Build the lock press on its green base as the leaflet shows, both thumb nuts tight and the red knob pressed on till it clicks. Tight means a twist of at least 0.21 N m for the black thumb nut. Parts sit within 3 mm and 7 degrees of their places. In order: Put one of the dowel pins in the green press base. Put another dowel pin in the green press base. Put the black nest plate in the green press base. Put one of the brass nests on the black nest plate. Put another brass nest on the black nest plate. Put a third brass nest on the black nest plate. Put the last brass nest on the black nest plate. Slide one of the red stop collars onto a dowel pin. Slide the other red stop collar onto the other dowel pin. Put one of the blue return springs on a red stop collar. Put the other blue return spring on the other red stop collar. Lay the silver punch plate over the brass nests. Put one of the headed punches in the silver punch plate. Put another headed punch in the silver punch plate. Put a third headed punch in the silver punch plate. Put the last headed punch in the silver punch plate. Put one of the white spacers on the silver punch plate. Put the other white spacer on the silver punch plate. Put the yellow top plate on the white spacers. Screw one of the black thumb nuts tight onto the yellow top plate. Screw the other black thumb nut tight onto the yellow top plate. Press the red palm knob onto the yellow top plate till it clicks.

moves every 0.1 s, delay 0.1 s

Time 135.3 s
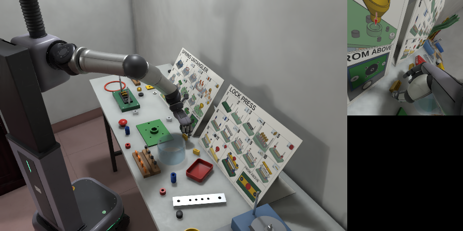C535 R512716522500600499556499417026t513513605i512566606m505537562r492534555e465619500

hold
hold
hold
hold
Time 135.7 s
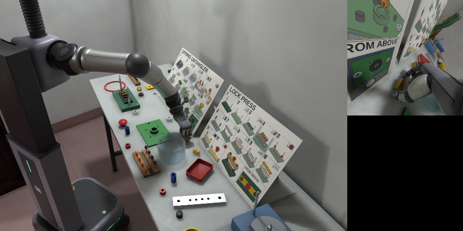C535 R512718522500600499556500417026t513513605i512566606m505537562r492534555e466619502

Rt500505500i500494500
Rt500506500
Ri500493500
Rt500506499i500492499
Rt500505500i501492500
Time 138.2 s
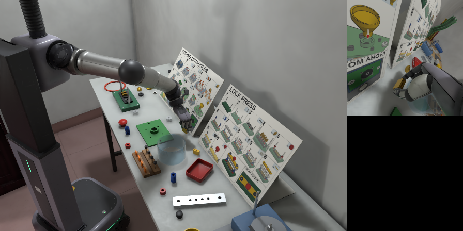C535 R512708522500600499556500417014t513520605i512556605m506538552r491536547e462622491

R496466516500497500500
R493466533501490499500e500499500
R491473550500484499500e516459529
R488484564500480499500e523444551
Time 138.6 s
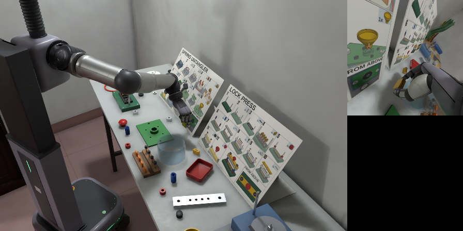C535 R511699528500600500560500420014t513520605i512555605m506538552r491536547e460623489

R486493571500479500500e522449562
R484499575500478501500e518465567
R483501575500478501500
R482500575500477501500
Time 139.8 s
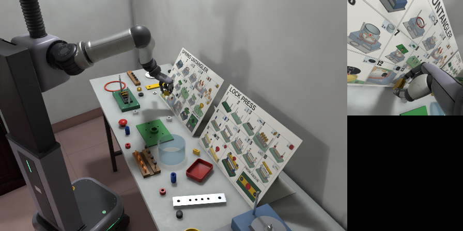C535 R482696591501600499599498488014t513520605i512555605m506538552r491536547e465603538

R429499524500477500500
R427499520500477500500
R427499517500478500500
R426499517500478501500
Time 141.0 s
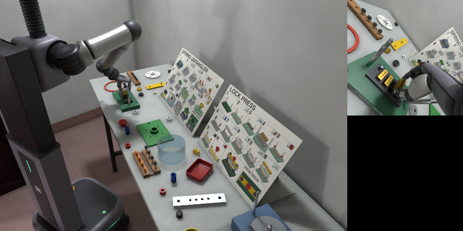C535 R432706605502600500591499541014t513520605i512555605m506538552r491536547e454610566

hold
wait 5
R499501500501499500500
R499503500
R500505499500498501500
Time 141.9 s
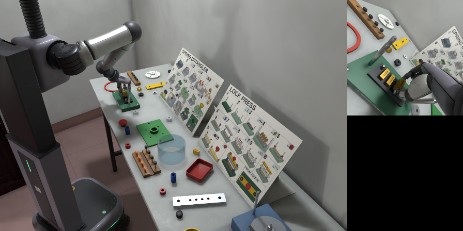C535 R432707605501600501591498541014t513520605i512555605m506538552r491536547e454610566

R500506500500498501500
R500507500500498500500
R499507500
R499506500
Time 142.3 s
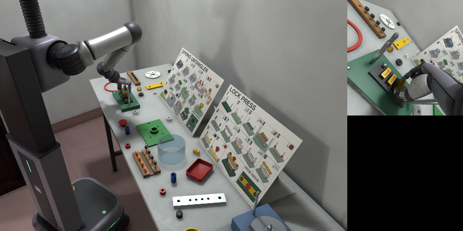C535 R433710605501600501590499543014t513520605i512555605m506538552r491536547e454612566

R499506500
R499506500
R499506500
R499505500
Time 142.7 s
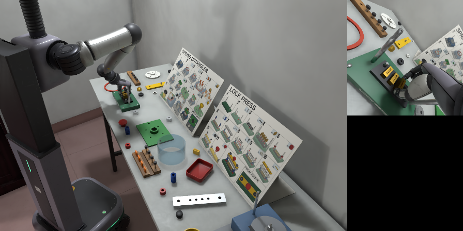C535 R432711605501600501590499543014t513520605i512555605m506538552r491536547e454613567

hold
R499499500
hold
hold
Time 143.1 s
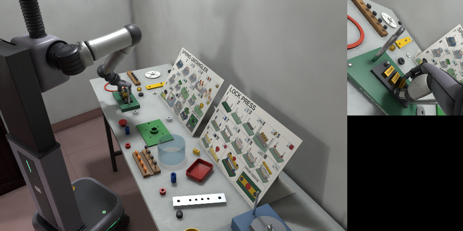C535 R432712605501600501590499543014t513520604i512556605m506538552r491536547e454614567

hold
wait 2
Rt500507499i501493499
Rt500502500i500498500
Rt500499500i500501500
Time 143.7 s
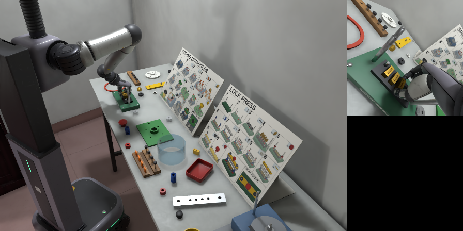C535 R432712605501600501590499543015t513520605i512556606m506538552r491536547e454613567

Rt500498500i500502500
Rt500497500i500503500
Rt500496500i500504500
Rt500495500i500506500m500499504r500499504
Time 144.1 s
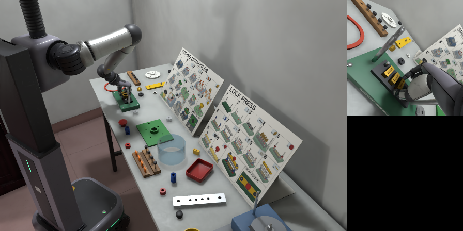C535 R432712605501600501590499543019t513516605i512559606m506538552r491536547e454613567

Rt500498500m500498506r501498505
Rm500499507r501498507
Rm500500506
Rr500500504
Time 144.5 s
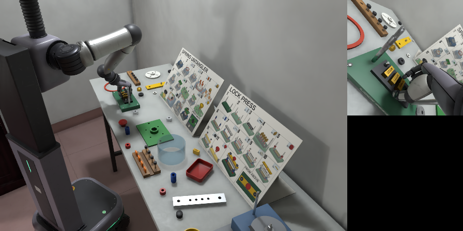C535 R432712605501600501590499543023t513514605i512564606m506536559r492534553e454613567

Rm499500503
hold
hold
R499497500
R500484500
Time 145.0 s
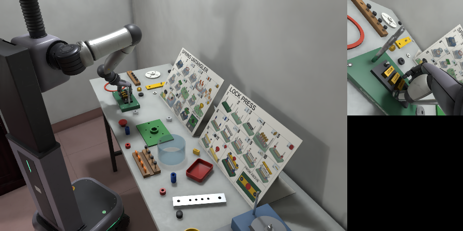C535 R432712605501600501590499543023t513514605i512564606m505536562r492534555e454613567

R503471499500501500500
R520467497499505500500
R539473494498509501500
R557484491497513501500
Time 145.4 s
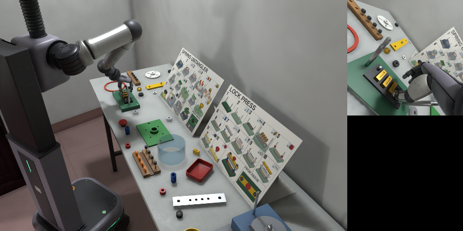C535 R440703604501600500592499538023t513514605i512564606m505536562r492534555e456606561

R566493487497515501500e518491462
R567497480496517500500e517496463
R564499472496518500500e516499462
R556499461496519500500e515499459
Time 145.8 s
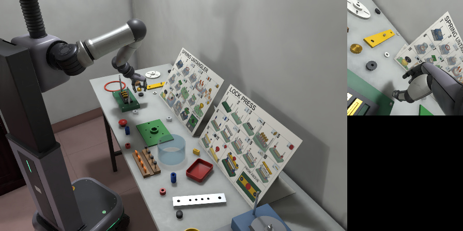C535 R458702599500600496597501523023t513514605i512564606m505536562r492534555e462603549

R548500451496519500500
R538500442496518500500
R530500437496517500500
R523500440497515500500
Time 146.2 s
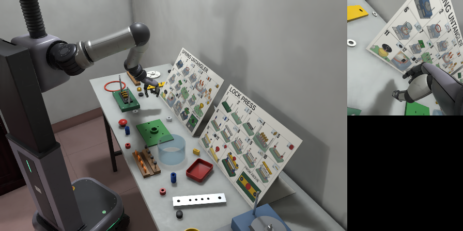C535 R473702582498600492600502503023t513514605i512564606m505536562r492534555e466603535

R517499447497513500500
R511499464
hold
R501500493499502500500
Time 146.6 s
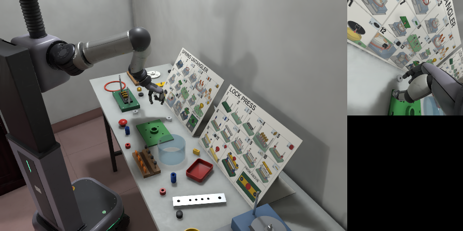C535 R478702568497599490600502492023t513514605i512564606m505536562r492534555e467603523

hold
hold
hold
B497498500
B487491500
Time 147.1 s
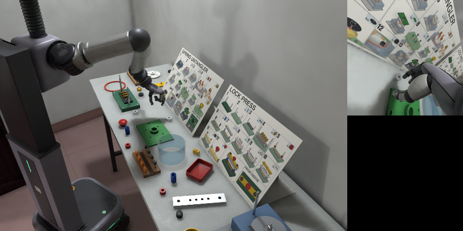C535 R478702568497599490600503491023t513514605i512564606m505536562r492534555e467603523

R499499500 B474481500
B463472500
B457467500
B455466500
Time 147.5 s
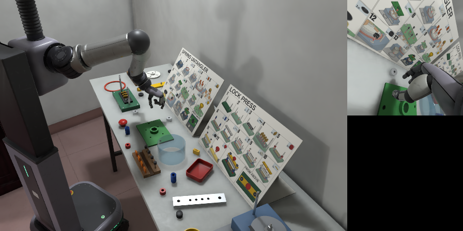C535 R478702554497599490600502491023t513514605i512564606m505536562r492534555e467603506

B460470500
B469477500
B482487500
hold
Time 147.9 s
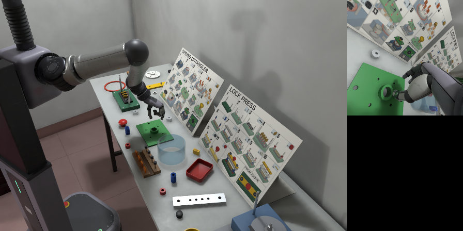C535 R478702534497599491600502491023t513514605i512564606m505536562r492534555e467603490

hold
hold
hold
hold
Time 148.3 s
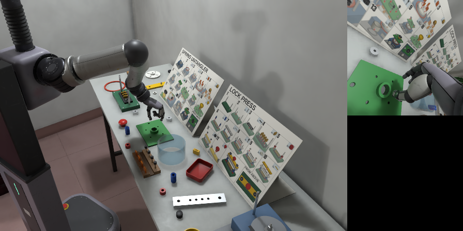C535 R478702535497599490600502491023t513514605i512564606m505536562r492534555e467603490

hold
hold
hold
R505489496500502500500t500498500i500502500
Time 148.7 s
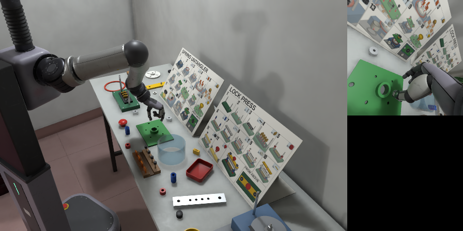C535 R478702534497599490600503491023t513514605i512564606m505536562r492534555e467603490

R513480489499505500500
R527480477498509500500
R539487467497514500500
R549495460496517500500
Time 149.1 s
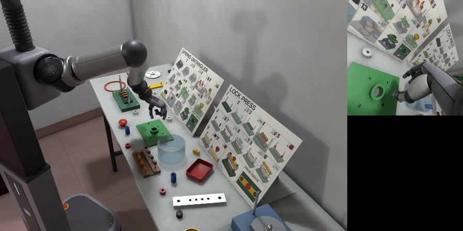C535 R483697530496599489599502485026t513513605i512566606m505536562r492534555e466601482

R553499457496518501500e498509473
R554500456496518500500e499511478
R554500456496518500500e499510482
R554499455496519500500e500509490
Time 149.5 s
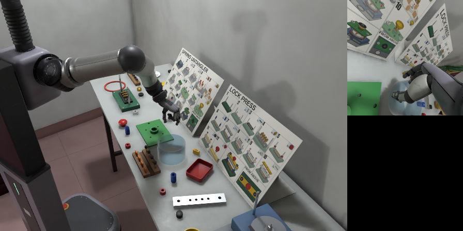C535 R500697517493599487594502466026t513513605i512566606m505536562r492534555e466604474

R553501456496519500500e502511497
R550509458496518500500
R545519463496516500500
R532531474497511500500
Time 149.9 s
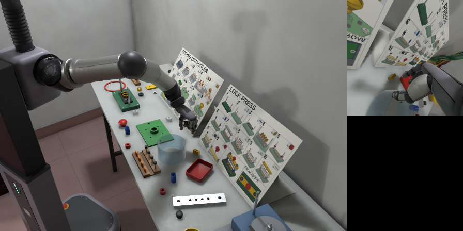C535 R517698503489598484585501447026t513513605i512566606m505536562r492534555e467608475

R518536485
R507529494
R501517498
hold
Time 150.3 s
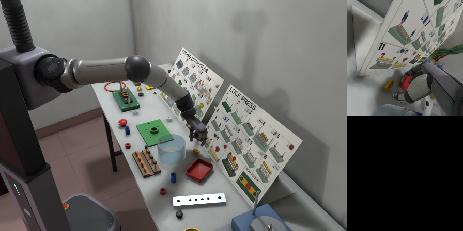C535 R524709498487598483581500441026t513513605i512566606m505536562r492534555e469613481

hold
hold
hold
hold
R499506499
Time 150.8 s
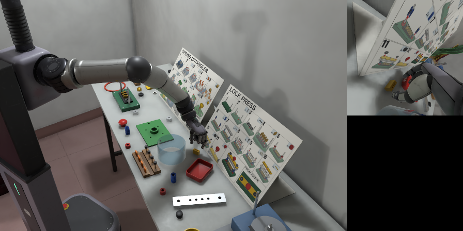C535 R524709498488598483581500441026t513513605i512566606m505536562r492534555e469614482

R498514498500501499500
R498519498
R498519499
R499516500
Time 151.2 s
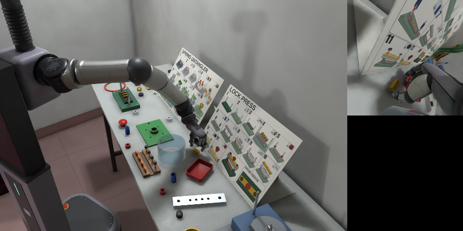C535 R523714497488598483580500441026t513513605i512566606m505536562r492534555e470616484

R499512500
R499507500
R499503500
hold
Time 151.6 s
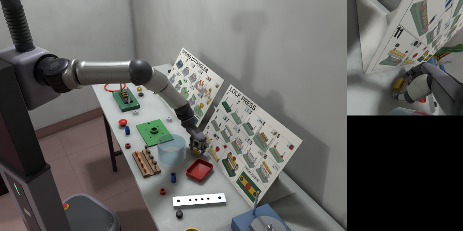C535 R523718497488598483580500441026t513513605i512566606m505536562r492534555e470618486

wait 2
Rt500506500i500494500
hold
Ri500494500
Rt500505500i500493500
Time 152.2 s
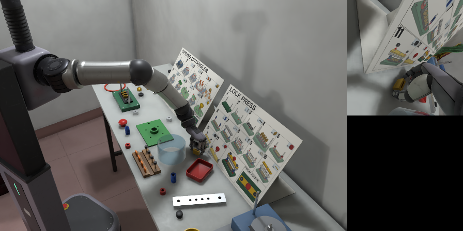C535 R523718497488598483580500441018t513517605i513561606m505536562r492534555e470618486

Rt500505500i500493500
Rt500505500i500493500
Rt500502499i500496499
Rt500506498i501492497m500500499r500500499
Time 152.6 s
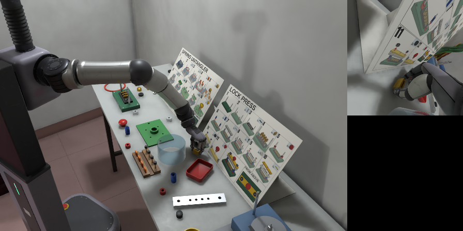C535 R523718497488598483580500441014t513519605i512557606m505536562r492534555e470618486

Rt500509498i501489497m501500497r500500497
Rt500510498
Ri501491498m500500497
Rt501510498m500500497r500500498
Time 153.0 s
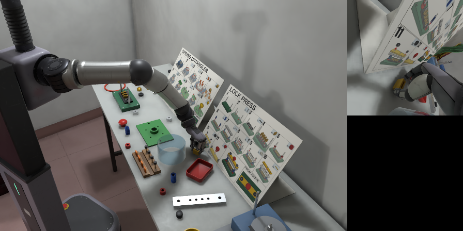C535 R523718497488598483580500441014t512519605i512555606m505537558r492534552e470618486

Rr500500498
hold
R499494500m500500497r500500498
R499484500
R499475500
R499470500m500500498r500501498
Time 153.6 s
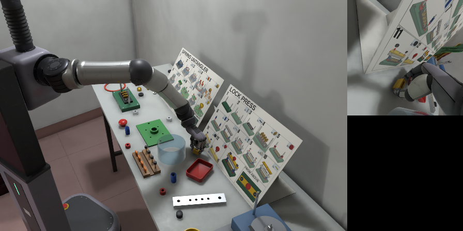C535 R524715497488598483580500441014t513519605i512555606m506537555r492534550e470616484

R499473500
R499482500
Rm500501499r500501499
hold
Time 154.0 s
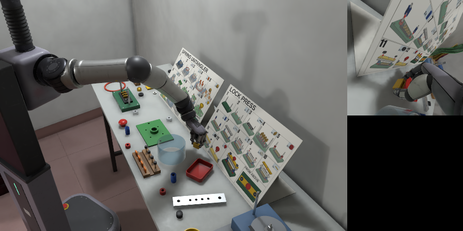C535 R523708497488598484580500441014t513519605i512555606m506537553r492535548e469613480

hold
hold
R499483501
R496468504500499500500
R486460516500495500500
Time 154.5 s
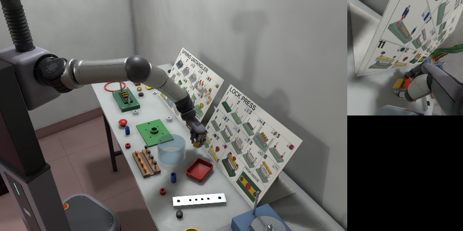C535 R524706497488598483580500441014t513519605i512555606m506538553r492536548e468611479

R473463530500491500500
R461472544499487500500
R455479552499485500500
R451484556500484500500e499485517
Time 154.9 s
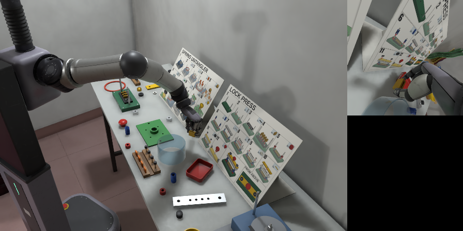C535 R516695506490598482586499449014t513519605i512555606m506538553r492536548e466604477

R451486556500484500500
R450487556500483500500
R450488556500483500500
R450488557500483500500
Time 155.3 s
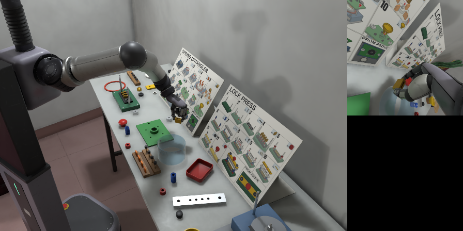C535 R500691524494598480594499465014t513519605i512555606m506538553r492536548e466599485

R450488556500484501500
R450488556500484501500
R450488556500483501500
R450488556500483500500
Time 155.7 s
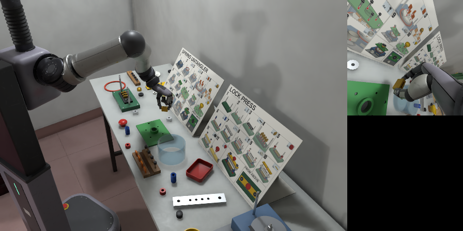C535 R483687544498598479599499485014t513519605i512555606m506538553r492536548e463594499

R450487556501483500500
R450487556501484500500
R450487556501484500500e482496542
R450488556500483500500
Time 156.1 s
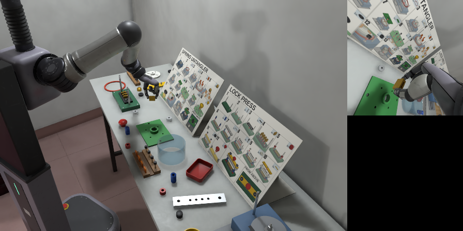C535 R468683562502598480600499503014t513519605i512555606m506538553r492536548e458591514

R450488556500483500500
R450488556500483500500
R450488556500483501500
R450491556500483500500
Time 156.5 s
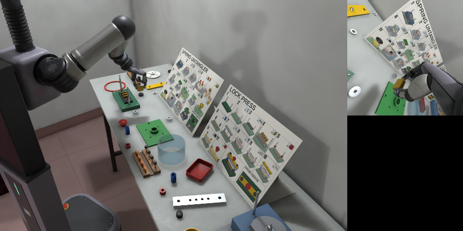C535 R452679580506598480598498522014t513519605i512555606m506538553r492536548e450591527

R451497555500482500500
R456513550501484500500
R462532542501487500500
R474551528
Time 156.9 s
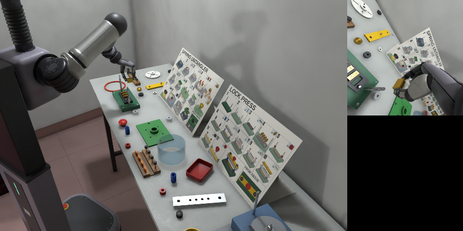C535 R440680594509598481593499537014t513519605i512555606m506538553r492536548e441595540

R485563516
R494564506
R498557501
R499539499
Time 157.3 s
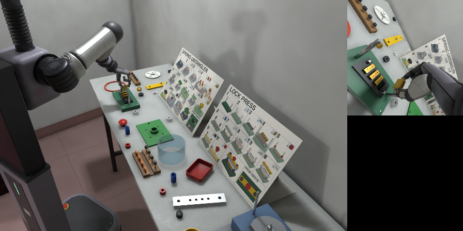C535 R435699600510598481591499541014t513519605i512555606m506538553r492536548e437609548

hold
hold
hold
hold
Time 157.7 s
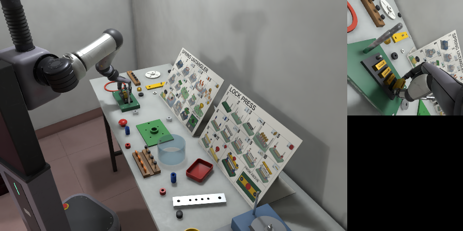C535 R434707600510598482591498542014t513519605i512555606m506538553r492536548e436613549

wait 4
R499501500500499500500
R500503500
R500505500
R500506500499499500500
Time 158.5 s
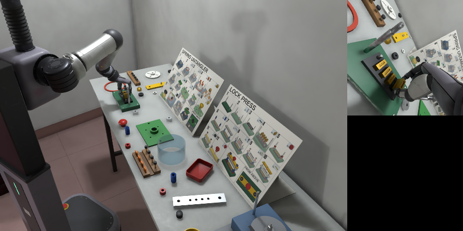C535 R435708600510598482591498542014t513519605i512555606m506538553r492536548e436613549

R499506500
R499506500
R499506499
R500506499
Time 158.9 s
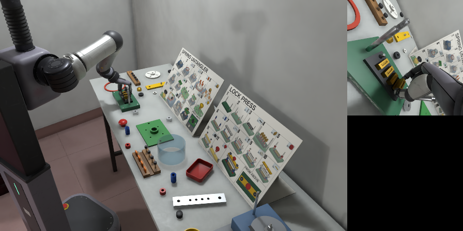C535 R435710600510598481590499543014t513519605i512555606m506538553r492536548e435615550

R500506500
R499506500
R499504500
hold
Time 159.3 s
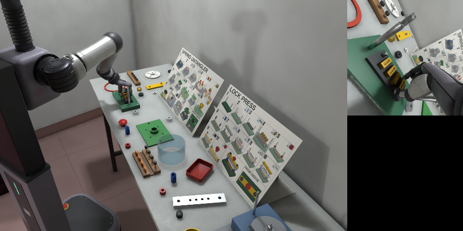C535 R435712600510598481590499543014t513520605i512555606m506538553r492536548e435616550

hold
R499502500t500506499i501494499
Rt500501500i500499500
Rt500499500i500501500
Rt500497500i500503500
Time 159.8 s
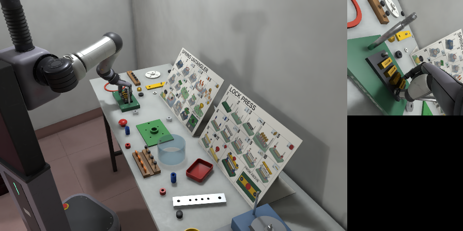C535 R435712600510598481590499543015t512519605i512556606m506538553r492536548e435617550

Rt500496500i500504500
Rt500494500i500507500m500500501r500500501
Rt501493500i500509500m500499505r500499504
Rt501496500i501509500m500498506
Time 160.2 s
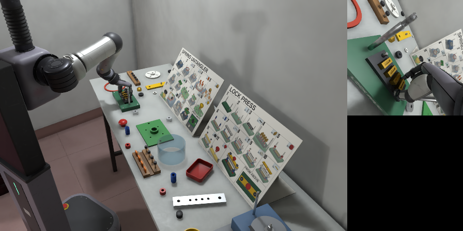C535 R434712600510598481590499543020t512515604i512559605m506537553r492536548e435617550

Rt501500500i501505500m500499506r500499505
Rt500502500i500500499m500500505r500499504
R499499499t500503500r500499504
hold
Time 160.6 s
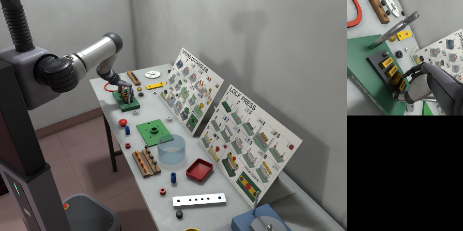C535 R434712600510598481590499543025t512513604i513565605m506536560r492534554e435617550

R500494499i500499500m500500501
R499480499
R495469498501498501500
R483468493501492503500
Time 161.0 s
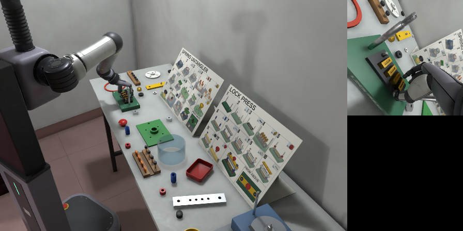C535 R434710600510598481590499543022t512515604i513564605m506536562r492534555e436613550

R470478486501486505500
R460489481501480507500t500499500e507482491
R457497477501477508500
R460501474502476509500
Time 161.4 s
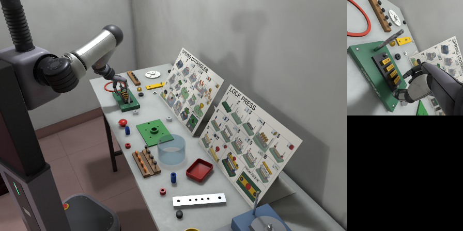C535 R426703596508598484583503556022t512515604i513564605m506536562r492534555e438606547

R467502470502476509500
R479502466502476509500
R490502462501476509500
R502501457501476509500
